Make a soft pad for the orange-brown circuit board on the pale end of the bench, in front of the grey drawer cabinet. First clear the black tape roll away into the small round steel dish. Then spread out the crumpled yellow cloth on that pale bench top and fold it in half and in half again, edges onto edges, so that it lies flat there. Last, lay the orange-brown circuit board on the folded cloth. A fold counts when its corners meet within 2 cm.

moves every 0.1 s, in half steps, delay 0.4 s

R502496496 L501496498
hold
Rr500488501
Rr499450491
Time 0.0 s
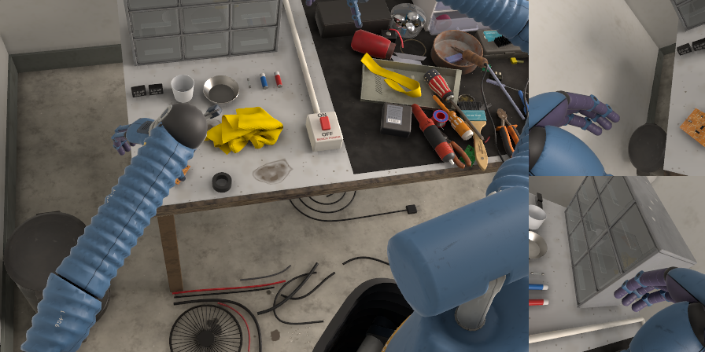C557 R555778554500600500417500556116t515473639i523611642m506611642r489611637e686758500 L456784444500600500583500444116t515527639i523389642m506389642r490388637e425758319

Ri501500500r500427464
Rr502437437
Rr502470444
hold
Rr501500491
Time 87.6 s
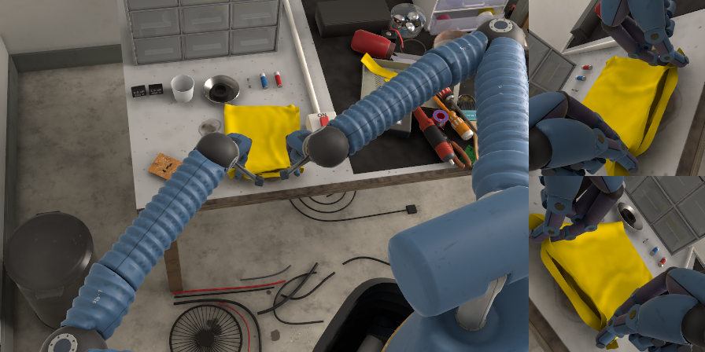C557 R535827467505600496463505593000t516541643i514557641m507535569r491536558e643761515 L500826462500600500467500406000t515459643i514444641m507464571r491464558e432775332

hold
hold
hold
hold
hold
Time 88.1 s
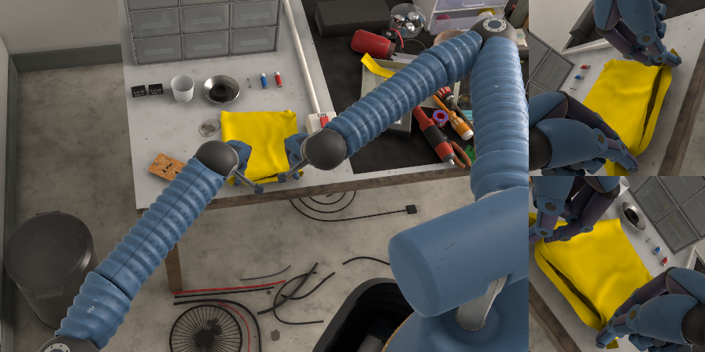C557 R535826464506600495463507592000t516541643i514557641m507535569r491536558e641761515 L500826458500600499467499406000t515459643i514444641m507464571r491464558e431775330

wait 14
R500490504500502500500 L498490504
R499484513 L499482513
R500474526501502503500 L499474528
R499466537502502505500 L498468540
R500460550504500506500 L497460553502500501500
R499460558506498507500 L495460563
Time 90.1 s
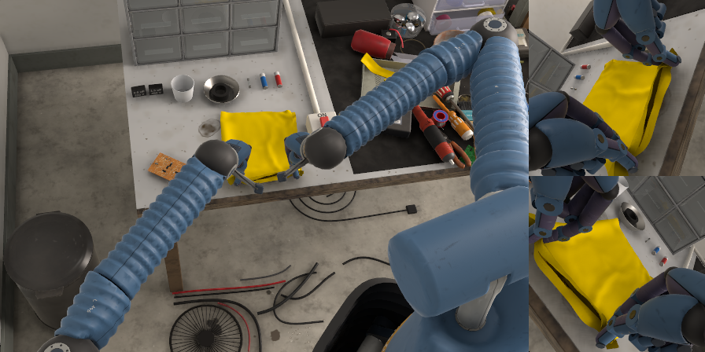C557 R534825466506600495463507593000t516541643i514557641m507535569r491536558e642760515 L499825460500600499467499406000t515459643i514444641m507464571r491464558e431774331

R498464565506498507500e548480490 L497464568e526482561
R498474565504500506500 L496472570e528484562
R498488566503500503500 L494488569e531496559
R498504566 L495504567e536510559
R495518561 L496518566e537516555
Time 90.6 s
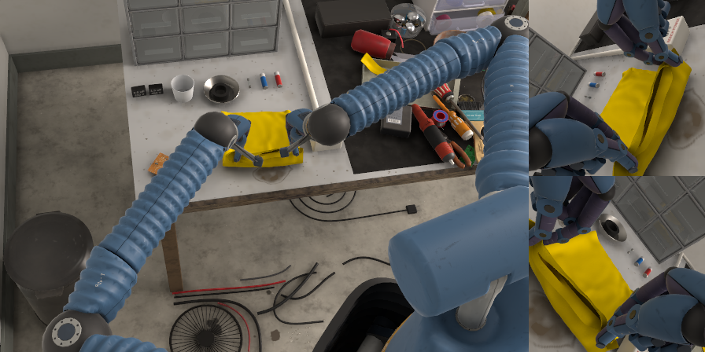C557 R534816480501600498463502593000t516541643i514557641m507535569r491536558e653756513 L498816474500600500467500406000t515459643i514444641m507464571r491464558e436769343

R497530558 L495530561e537522551
R498534551 L497536553e535522545
R498534545 L497534547
R499532539 L498530540
R498530534 L498528536
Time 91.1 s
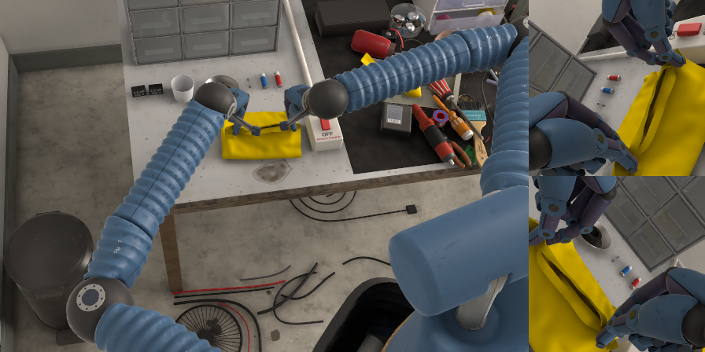C557 R533820499500600499463501593000t516541643i514557641m507535569r491536558e660755511 L497820494500600499467499406000t515459643i514444641m507464571r491464558e444770356

R499526528 L498526530
R499520523 L498520525
R499514517 L497514516
R501508509 L498508510
L500502504
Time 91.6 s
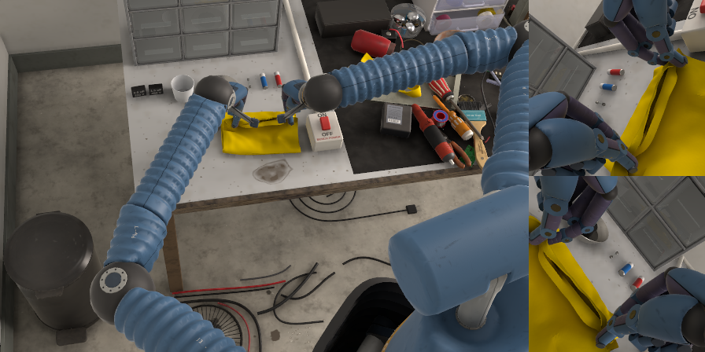C557 R532829508500600499463501593000t516541643i514557641m507535569r491536558e662757511 L497829505500600500467500406000t515459643i514444641m507464571r491464558e451775365

hold
R501496498
hold
hold
hold
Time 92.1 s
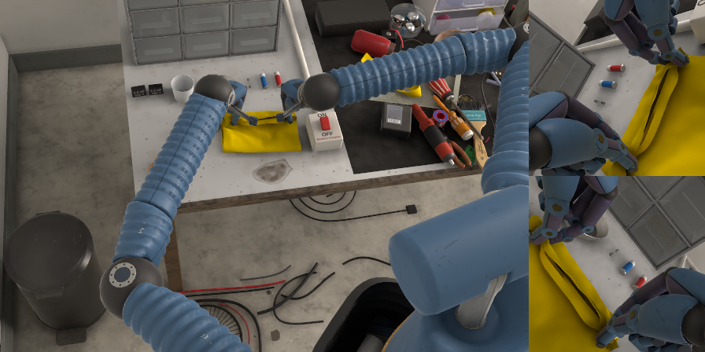C557 R532831510500600500463500593000t516541643i514557641m507535569r491536558e662758511 L496831507500600500467500406000t515459643i514444641m507464571r491464558e453776367

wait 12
Rt503538489 Lm500500497
Rt502525495i504475489m501500500r500499502 Lt502475495i504525489m500500499r500502503
Rt500499501i502492497m500498504r500497507 Lt500501501i502508497m500502504r500504508
Rt499481502i501504501m500499509r500498509 Lt500518502i501496501m500500505r500503508
Rt499478501i501506501r500499507 Lt500521501i501494501m500499505r500501507
Rt498478500i500508502m500501506r500499506 Lt498522501i500492502m500499505r500501506
Rt498490500i500504501m500502505r500498504 Lt498510500i500496501m500500503
Rt499498500m500501502 Lt498503500m500500503
Rm500501502 Lm500500503
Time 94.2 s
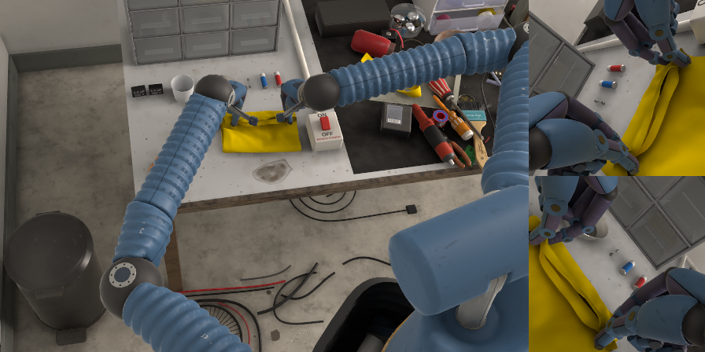C557 R532831510500600500463500593000t517533644i515557641m506532574r491533566e662758511 L496831507500600500467500406000t517467644i515443641m506466574r491468565e453776367

Ri500499500m500501502
hold
hold
R500496500
R498496504 L500496504
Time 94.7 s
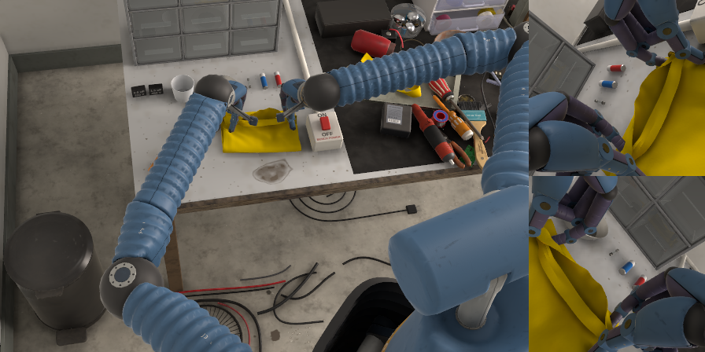C557 R532831511500600500463500593012t516521645i515563642m506533579r491531571e662758511 L496831507500600500467500406013t516480645i515437642m506467579r491469570e453776367

R498496510 L498498510
R495498522 L496500520
R494498530 L493498527
R495494533 L495494531
R495488531 L497488527
R496470520 L497472518e519486521
R498454510 L497454507e510476517
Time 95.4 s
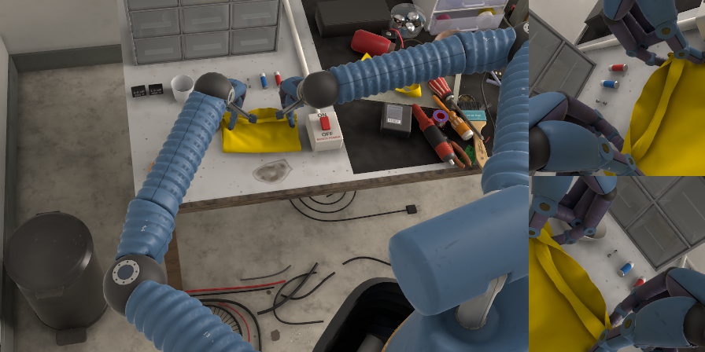C557 R531832514500600499463500593012t516521645i515562642m506533579r491531571e662758511 L495831510500600500467500406013t516480645i515437642m506467579r491469570e456777370

R502444501502496501500 L496444498e502472510
R506444496502490501500 L496446489500504500500e497464503
R511452494500480500500 L493458480500510500500e491462496
R517464492500470500500 L488468473500514500500e487476490
R521474492500464500500 L486480468501516498500e486496487
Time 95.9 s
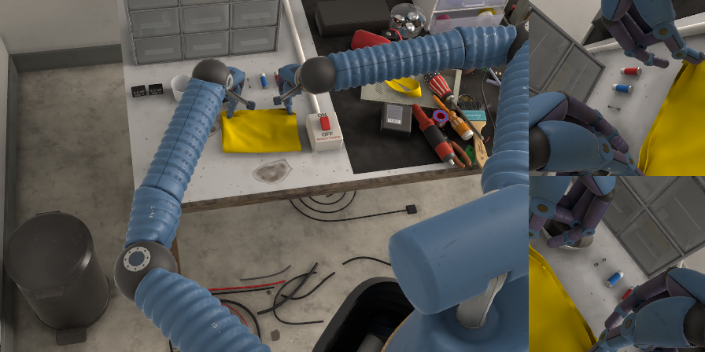C557 R530826520500600499462500593012t516521645i515562642m506533579r491531571e663756510 L494825516500600500467500406013t516480645i515437642m506467579r491469570e458772374

R523476492500462500500 L485482465501518498500e486510483
R524472491500462500500 L485480465500518500500
R523474488500462500500t499500499m500501502 L485482463498518499500t499500500
R522474490500462500500 L485482465498518499500
R523476492500462500500t499499499 L485482465500518500500t499500499m500499502
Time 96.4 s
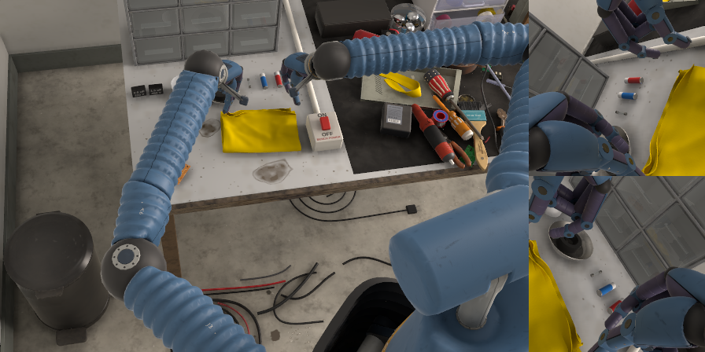C557 R534816519500600500442500581012t516521645i515562642m506533579r491531571e673753506 L492818510500600500457500410013t516480645i515437642m506467579r491469570e453766369

R523476492500462500500 L485482465500518500500
R524474491500462500500 L485482465500518500500
R522474490499462502500 L485482465498518499500i500501500m500499502e492502488
R521474492497462501500 L485484465498516499500e492502488
R517478492498468499500 L488486471500514500500e495504491
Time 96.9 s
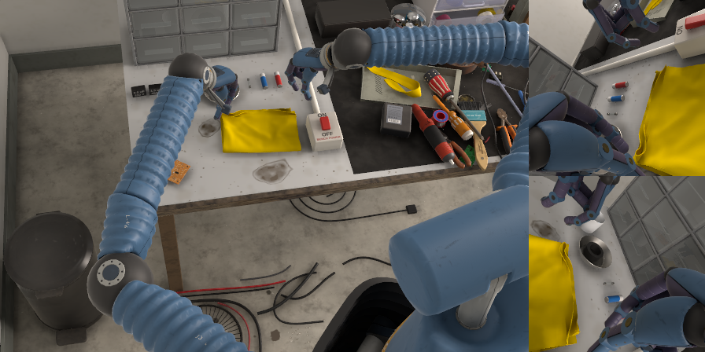C557 R541810517500600501416500554009t517523644i515562642m506534580r491531571e684752501 L487813501500600500441500419011t516478644i515437642m506466579r491469570e448768363

R514484493500478500500 L492488479501510498500e499504497
R507490494500488500500 L497492488e503504503
Rm500501502 L501494494498502499500
hold
Lm500500502
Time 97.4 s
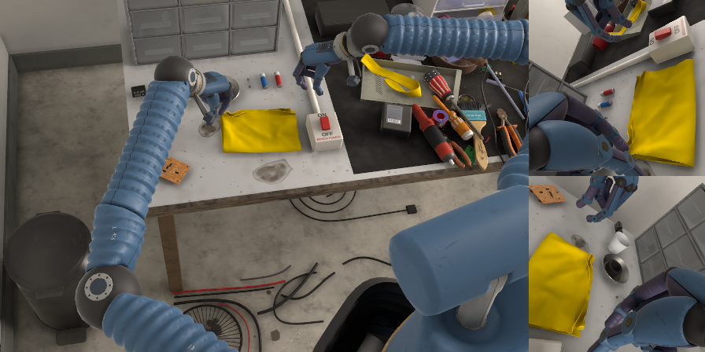C557 R545805515500600501404500527009t517523644i515562642m506534580r491531571e690750497 L484810494500600500431500428011t516477644i515437642m506466580r491469570e445768358

hold
R498500495500504500500t499503499i500496500 L504498502t499497499i500504500
R492508494500510500500t499505498i500495500 L510504507502502501500t499496499i500506500
R484518491499520497500t499505498i500494500 L517512516499504502500
R478528491499530497500t499502498i500494499 L525518524499506502500t499498499i500503499
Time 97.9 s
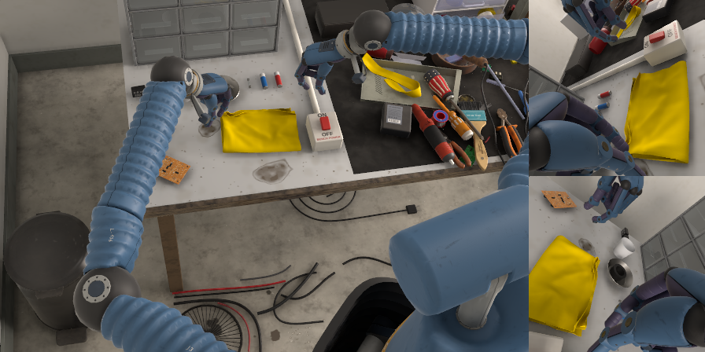C557 R546805515500600500403500525010t517523644i515562642m506534581r491531571e690750497 L484810493501600500430500428011t516477644i515437642m506466580r491469570e445768358

R474534489499534497500i499494500 L531522529499506502500t499501499i500503500
R473534486499536497500t498497499 L533522529498506504500e536500544
R471532486499536497500 L533520529498506504500e535482545
R471534486499536497500 L530520531501506503500e535482545
R475536487499532497500 L528526525501504503500
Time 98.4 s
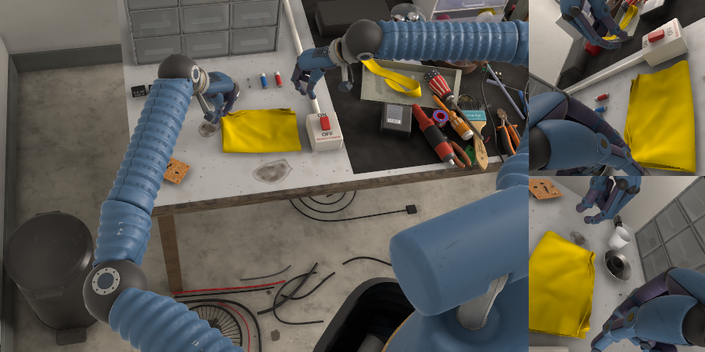C557 R540812513502600498411502546000t517535644i515554642m506535581r491531571e685751501 L489815499499600499427499431001t517470644i515443643m506465581r491469570e450770364

R481540489499524497500t498496500i500499500 L521532518499504502500
R488542493501516498500e470508513 L515536511
R495546496i501500500e479504508 L507542505
R498540499m499500500 L502540501
R500532504 L496532500
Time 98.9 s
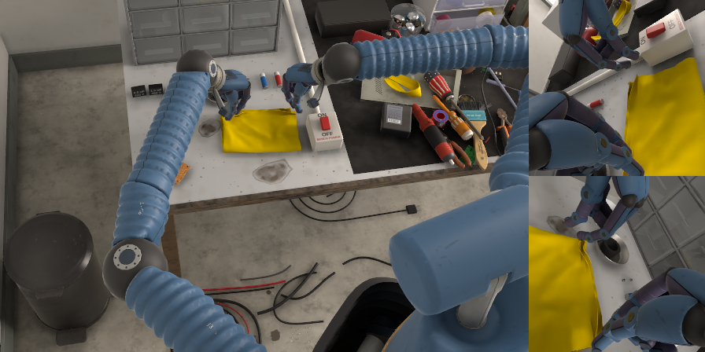C557 R535822511503600496426505567000t517534644i515553643m506535582r491531571e673755506 L496822506497600498425496434000t517470644i515444643m506465581r491469570e457768373

R500520511 L493520506
R498506519 L491508511
R499498522 L488498512
R499496522 L488494512t498502500m501500500
R498496521m500500499 L487494514
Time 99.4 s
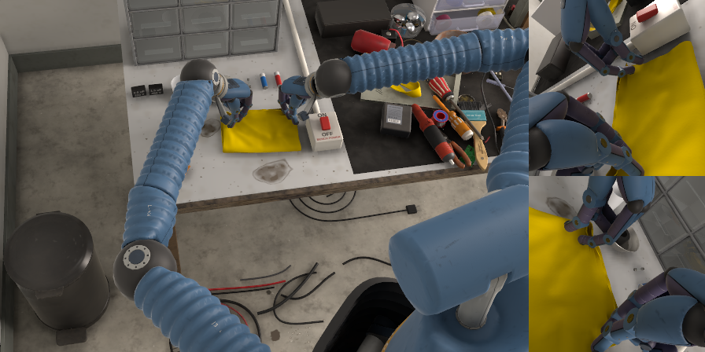C557 R534832513504600496429505570000t516532644i516553643m505534582r491531571e671756507 L495832508497600498424496435000t517470644i515444643m506465581r491469570e459774375

R498496521 L487496514t498502500
R498496521i499500499m501500499 L486496513
R499496523 L486496513
R498496521i499500500 L487494514e526494524
R498496521 L490496513
